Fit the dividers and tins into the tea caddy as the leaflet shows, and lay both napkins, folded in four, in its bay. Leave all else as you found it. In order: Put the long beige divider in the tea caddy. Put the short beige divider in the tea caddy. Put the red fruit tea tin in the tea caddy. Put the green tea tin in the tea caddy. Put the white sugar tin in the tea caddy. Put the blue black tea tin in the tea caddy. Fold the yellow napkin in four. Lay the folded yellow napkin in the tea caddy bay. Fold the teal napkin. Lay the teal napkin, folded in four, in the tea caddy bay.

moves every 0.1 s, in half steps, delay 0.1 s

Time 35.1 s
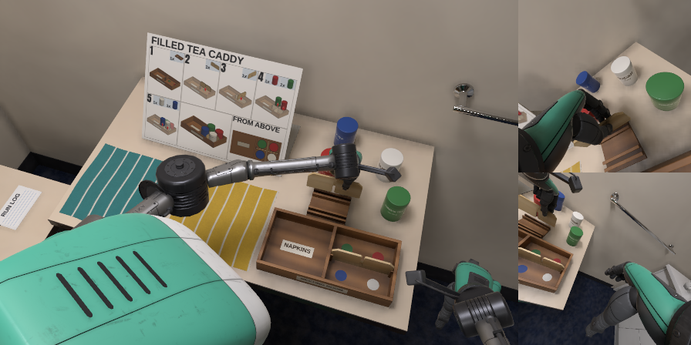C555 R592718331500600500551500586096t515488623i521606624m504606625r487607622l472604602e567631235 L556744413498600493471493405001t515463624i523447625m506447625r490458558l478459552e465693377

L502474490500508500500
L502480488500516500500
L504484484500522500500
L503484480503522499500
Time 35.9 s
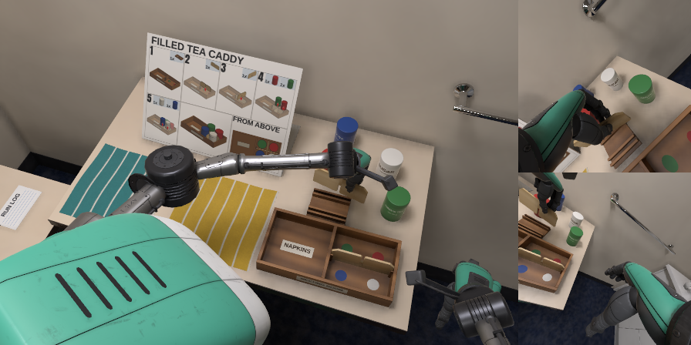C555 R592718331500600500551500586096t515488623i521606624m504606625r487607622l472604602e567631235 L557736404498600496445495417001t515463624i523447625m506447625r490458558l478459552e459690382

L505494468501528498500
L503498467500528500500
L504500465500528500500
L504498465501530498500
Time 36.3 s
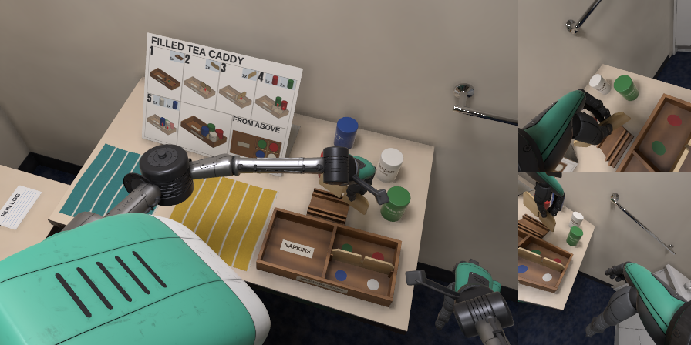C555 R592718331500600500551500586096t515488623i521606624m504606625r487607622l472604602e567631235 L558736398497600497431496428001t515463624i523447625m506447625r490458558l478459552e457691383

L503498467501530498500
L503500469501530498500
L503500469501532498500
L503500469501532498500e490498505
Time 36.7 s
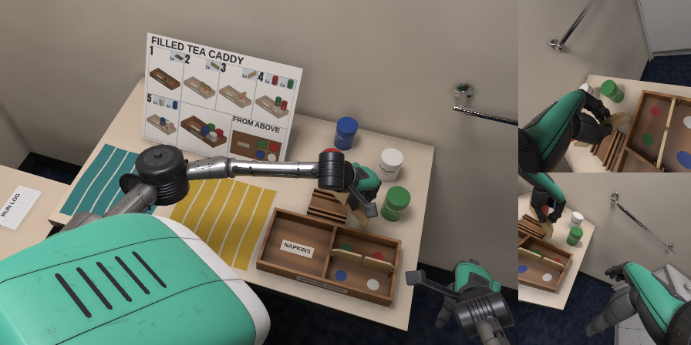C555 R592718331500600500551500586096t515488623i521606624m504606625r487607622l472604602e567631235 L559736390498600498415497448001t515463624i523447625m506447625r490458558l478459552e454693384

L503500469501530498500
L503498469500530500500
L503500467498530499500
L504498465499530497500
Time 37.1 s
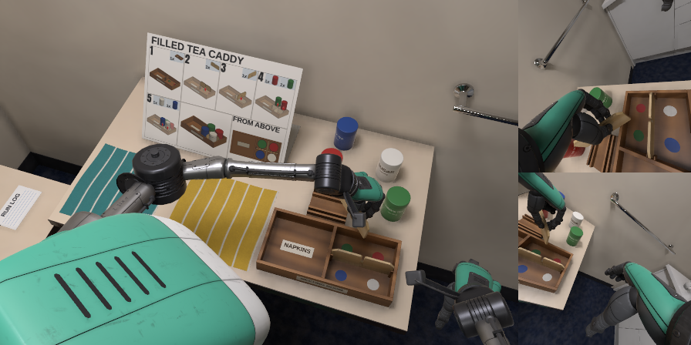C555 R592718331500600500551500586096t515488623i521606624m504606625r487607622l472604602e567631235 L560736383498600499405498469001t515463624i523447625m506447625r490458558l478459552e453693384

L504498465501530498500
L502498465501528498500
L502498465500528500500
L500500466500528500500
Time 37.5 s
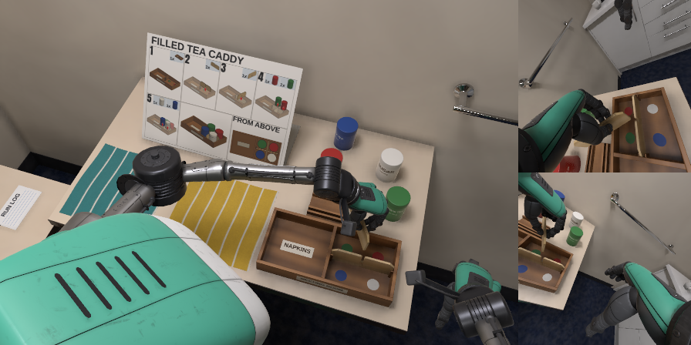C555 R592718331500600500551500586096t515488623i521606624m504606625r487607622l472604602e567631235 L560735376499600500401499489001t515463624i523447625m506447625r490458558l478459552e453694384

L501502467498526499500
L501504467498524499500
L501504468498524499500
L500504470498524499500
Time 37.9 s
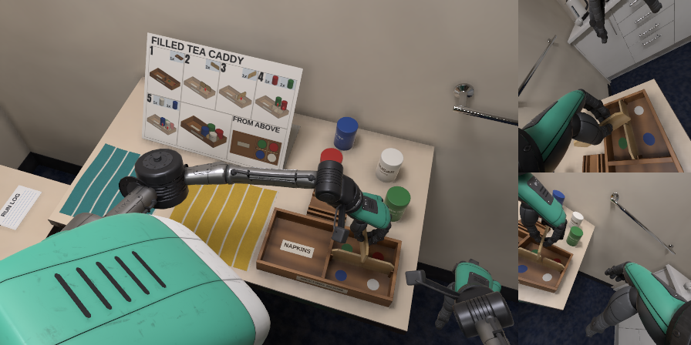C555 R592718331500600500551500586096t515488623i521606624m504606625r487607622l472604602e567631235 L561736369500600499400500508001t515463624i523447625m506447625r490458558l478459552e454696383

L499504472496522501500
L499504474496520501500
L499504474498518499500
L498504476498516499500t500494499i499504499m500503499r500499499
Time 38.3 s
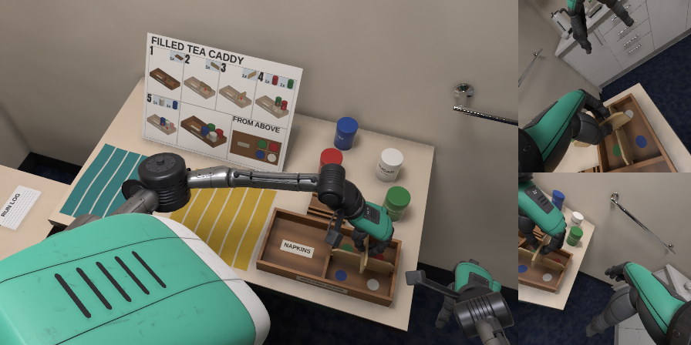C555 R592718331500600500551500586096t515488623i521606624m504606625r487607622l472604602e567631235 L560737363499600497403500523001t515463624i523447625m506447625r490458558l478459552e455697382

L499504478498516499500
L500502483500514500500e505496498
L500502489
L499500496500502500500
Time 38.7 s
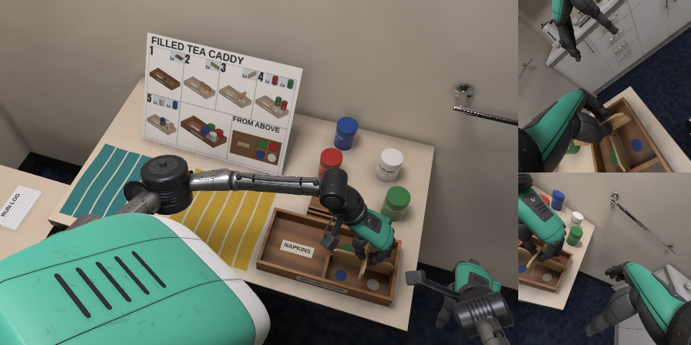C555 R592718331500600500551500586096t515488623i521606624m504606625r487607622l472604602e568631235 L560738360499600497405500532001t515463624i523447625m506447625r490457557l478459552e456697381

hold
L500498500
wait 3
L499502502501498498500
L499504502501496498500
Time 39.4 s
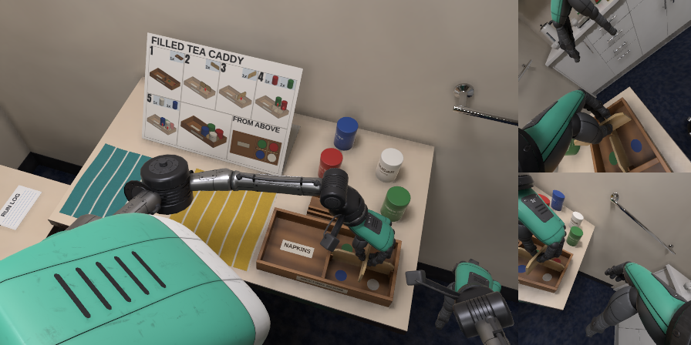C555 R592718331500600500551500586096t515488623i521606624m504606625r487607622l472604602e568631235 L560738360499600497405500532001t515463624i523447625m506447625r490457557l478459552e456697381

L499504502501496498500
L499504502503496499500
L499504502503496499500
L500504500
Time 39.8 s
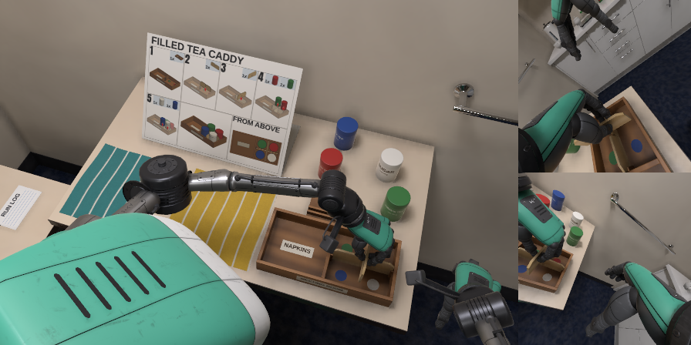C555 R592718331500600500551500586096t515488623i521606624m504606625r487607622l472604602e568631235 L560739360501600498404501529001t515463624i523447625m506447625r490457557l478459552e455698382

L498506499500498500500
L498510499
L500510500
L500510500
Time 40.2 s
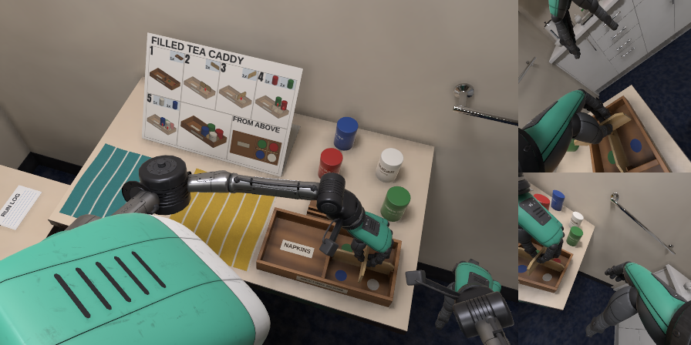C555 R592718331500600500551500586096t515488623i521606624m504606625r487607622l472604602e568631235 L560741360501600498404501528001t515463624i523447625m506447625r490457557l478459552e455699381

L500510500
L497512501
L498510499
L498508499
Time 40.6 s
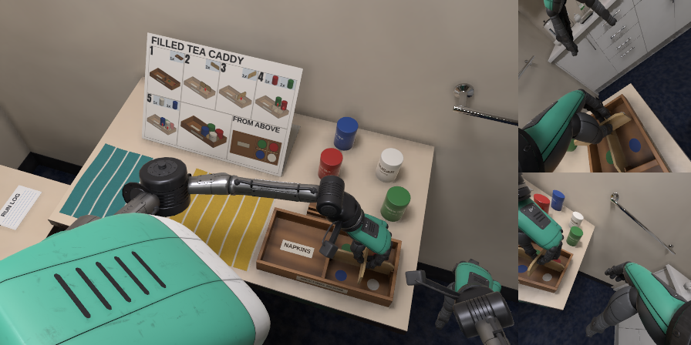C555 R592718331500600500551500586096t515488623i521606624m504606625r487607622l472604602e568631235 L560743360501600498404501528001t515463624i523447625m506447625r490457557l478459552e454700381

L500504500
hold
hold
hold
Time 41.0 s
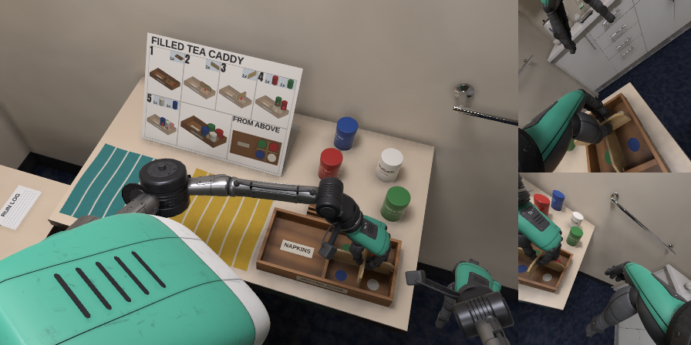C555 R592718331500600500551500586096t515488623i521606624m504606625r487607622l472604602e568631235 L560744360501600498404501528001t515463624i523447625m506447625r490457557l478459552e454700381

L499502497
L499506496
L501510498
L500510500
L500510500
